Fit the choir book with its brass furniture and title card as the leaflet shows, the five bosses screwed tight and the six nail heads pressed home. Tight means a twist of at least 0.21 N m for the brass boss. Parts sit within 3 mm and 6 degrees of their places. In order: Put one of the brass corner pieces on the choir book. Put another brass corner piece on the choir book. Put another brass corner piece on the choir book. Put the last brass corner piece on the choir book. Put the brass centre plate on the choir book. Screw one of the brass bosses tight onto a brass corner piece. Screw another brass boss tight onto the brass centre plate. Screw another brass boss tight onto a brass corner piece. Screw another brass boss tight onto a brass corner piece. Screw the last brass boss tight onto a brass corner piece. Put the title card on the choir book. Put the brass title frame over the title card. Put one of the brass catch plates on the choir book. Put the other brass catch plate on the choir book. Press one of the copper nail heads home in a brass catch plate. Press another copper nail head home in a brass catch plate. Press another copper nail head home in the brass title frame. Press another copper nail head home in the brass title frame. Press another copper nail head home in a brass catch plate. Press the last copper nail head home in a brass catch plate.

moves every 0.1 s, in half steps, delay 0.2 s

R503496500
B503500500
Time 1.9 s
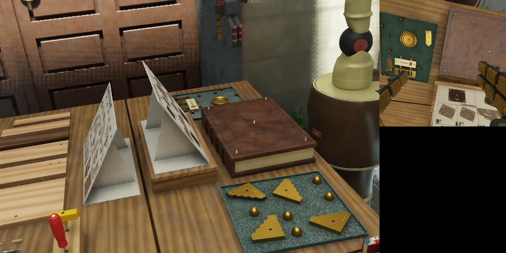C528 R530630671500600500542500409132e630531669

B511500500
B521500500
B527500500
B527500500
B521500500
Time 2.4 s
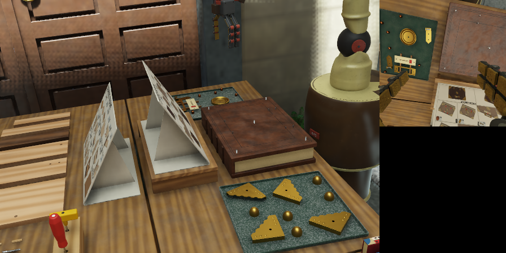C528 R523630668500600500542500409132e623531666

B511500500
hold
hold
hold
hold
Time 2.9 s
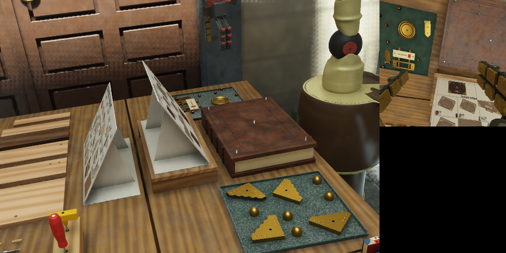C528 R519629666500600500542500409132e620530664

hold
hold
R506496501
hold
hold
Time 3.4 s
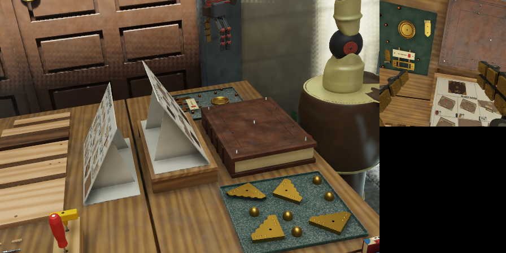C528 R518630666500600500542500409132e619531664

hold
R514504479500494500500
R527510454500488500496
R543516429500480500500
R550520413500476500494
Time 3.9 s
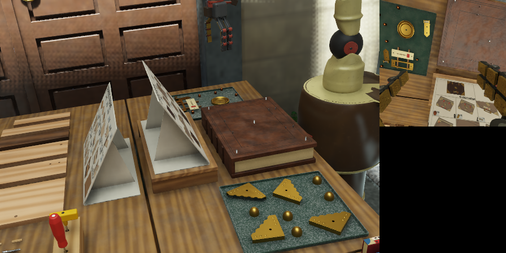C528 R520631662500600500545500411132e621530663

R551526404500474500504
R550528406498474501505
R551530407497474500500
R553528410497474500500
R553526410497474500500
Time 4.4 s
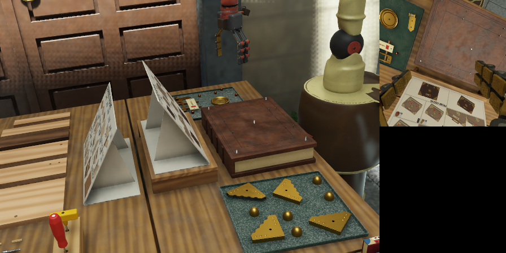C528 R533638638499600501564501423123e628529659

R552524412497474500496
R549526411497474500500
R546526414496476498497
R539522427497480497500
R530514448499484498500
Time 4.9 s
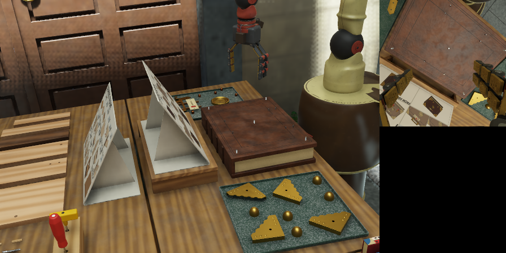C528 R546646613499600500581501441118e631530655

R517506473
hold
hold
R498496504497500500500
hold
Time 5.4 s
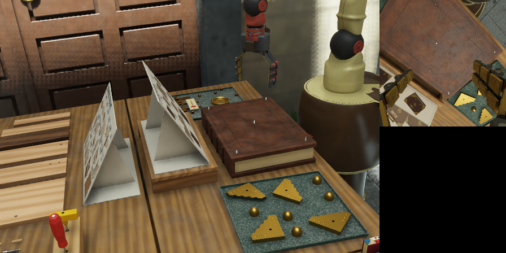C528 R549648608500600501584500445118e630530653

hold
R508506475500494500500
R516516446500486500497
R520526417500480500500
R523530401500476500496
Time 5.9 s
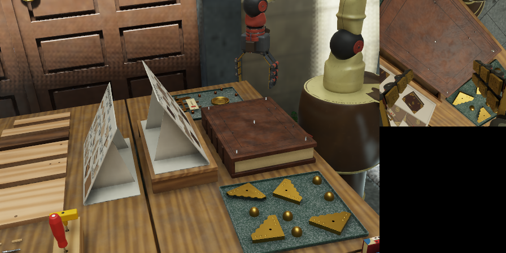C528 R550650601500600500587500450118e629531651

R527534393499474498506
R527534393497472500504
R522532394496472501500
R518530395496472501500
R519530397497472500500
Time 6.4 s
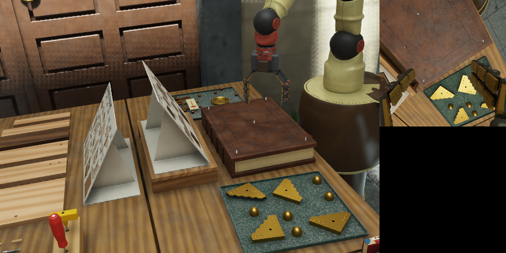C528 R555659576500600501595501469112e621535637

R522532394497474500496
R525534392497474500500
R527538393497472500497
R525548400497472500500
R522560413497474500500
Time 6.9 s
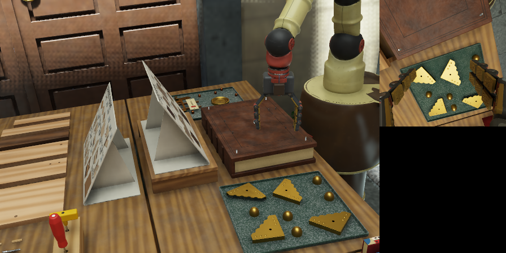C528 R562669545500600501600500495106e615543619

R516570431497476500500
R512574449497476500500
R508566462497480500500
R507550471497486500503
R505526483496492501503
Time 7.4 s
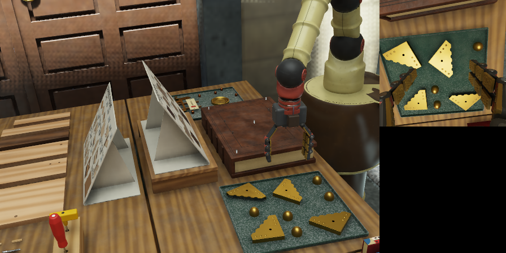C528 R565686530500600501599499514106e611555603

R502508496497496500503
R500496503498500501503
R501496504498500501497
hold
hold
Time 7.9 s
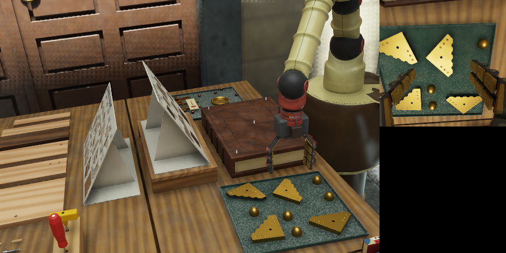C528 R565689528500600500598500517109e610558601

hold
R500496503500500500505
hold
hold
hold
hold
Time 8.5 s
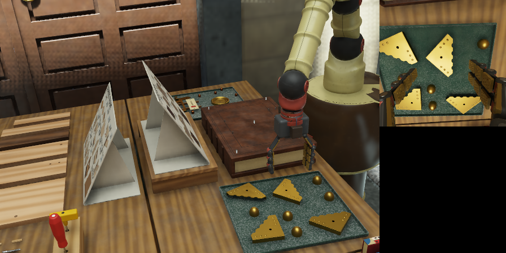C528 R565689528500600500598500518104e610558601

hold
R501492504
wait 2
R503496503
R503496503
hold
R498506504500500500497
R495532507500502500500
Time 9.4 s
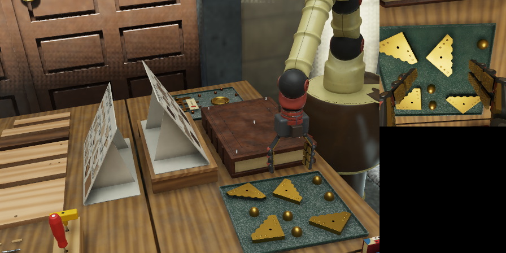C528 R565689528500600500598500518104e610557601

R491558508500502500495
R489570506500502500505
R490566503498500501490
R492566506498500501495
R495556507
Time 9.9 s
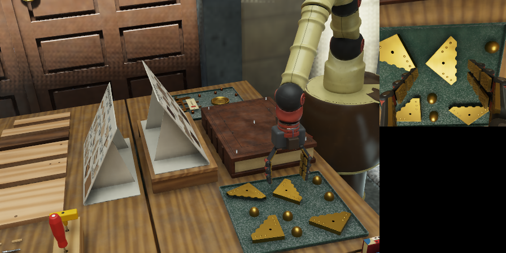C528 R563704529500600500599500517094e606564596

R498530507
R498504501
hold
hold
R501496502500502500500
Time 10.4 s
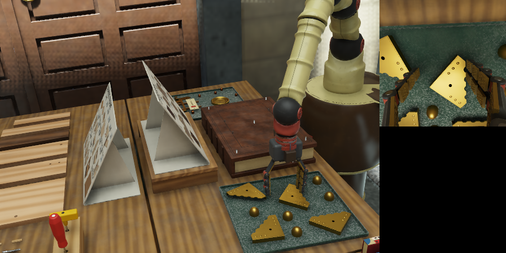C528 R562711529500600500599500517096e604569594

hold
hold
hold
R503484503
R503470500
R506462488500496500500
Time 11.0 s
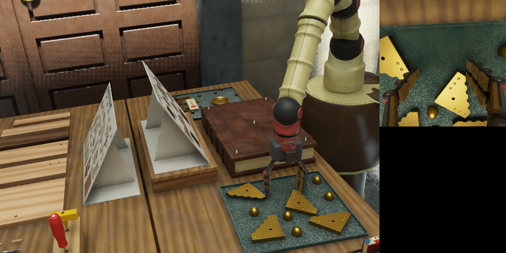C528 R562710529500600500599500516096e604568594

R511464476500490500500
R517476461500488500500
R520488455500488500500
R523498453500488500500
R522498454499488498500
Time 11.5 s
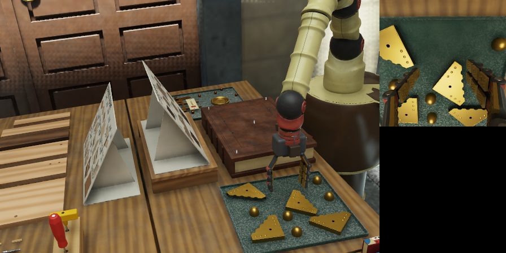C528 R565704523500600500598500522096e607568592

R517512463499490498500
R511526473500492500500
R507532487498496501500
R503526495
R503514503
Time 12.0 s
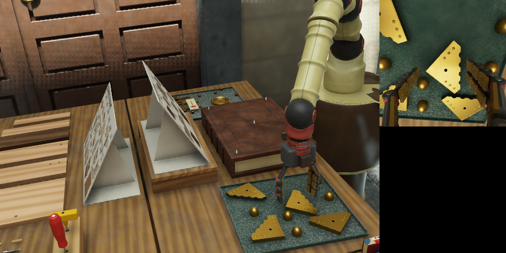C528 R569708513500600501595499530096e608574586

R503502503
hold
hold
hold
R500496503500500500477
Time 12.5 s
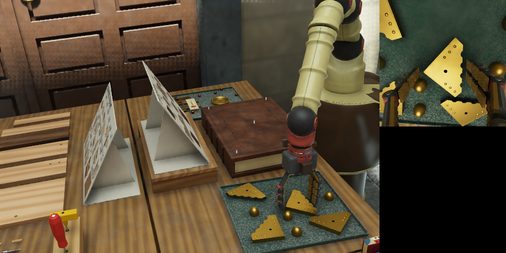C528 R569711512500600500595500530096e608575585

hold
hold
hold
hold
hold
hold
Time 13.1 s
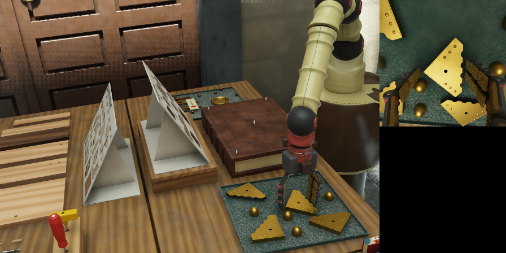C528 R569711512500600500595500530089e607575585

hold
hold
hold
R501496502500500500493
R501496502500500500504
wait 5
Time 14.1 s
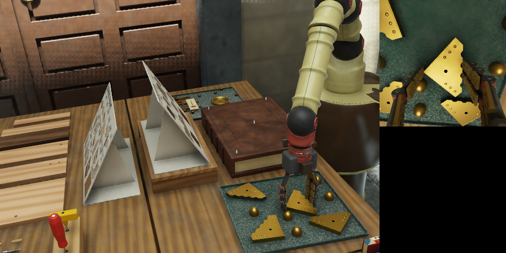C528 R569711512500600500595500530079e608575585

R501472504
R500442503
R497410500
R498396504
R494390512500502500500
R489396527502506499500
R477422555502512499500
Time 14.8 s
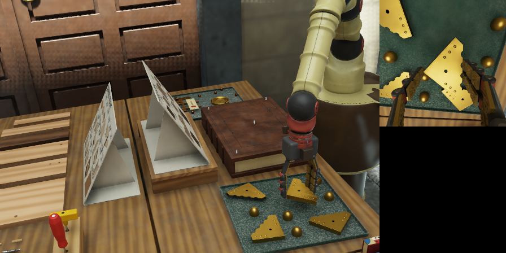C528 R568694512500600499595501530079e611564592

R466448579500518500500
R462474596500520500500
R460484600500520500500
R458494601502520499500
R457498599502520499500
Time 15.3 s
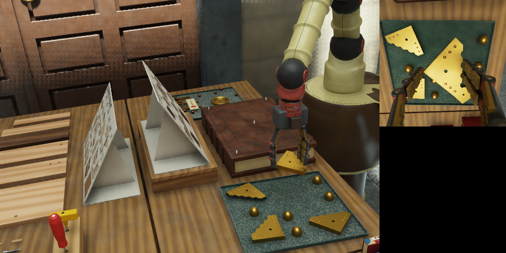C528 R560679531500600499599500516079e610553606

R456496598503520500500
R454496599503518500500
R454496599501518502500
R454498599501520502500
R455498601501520502500
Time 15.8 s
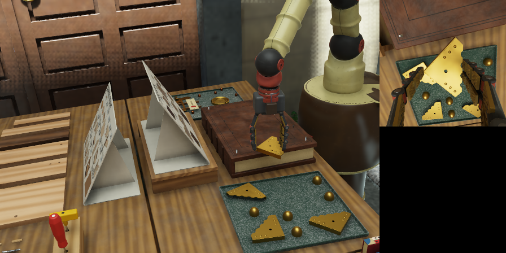C528 R548680556500600499600499499079e607548619

R454498602500520500500
R455498601500520500500
R455496601503520500500
R457496602503518500500
R454496602501518502500
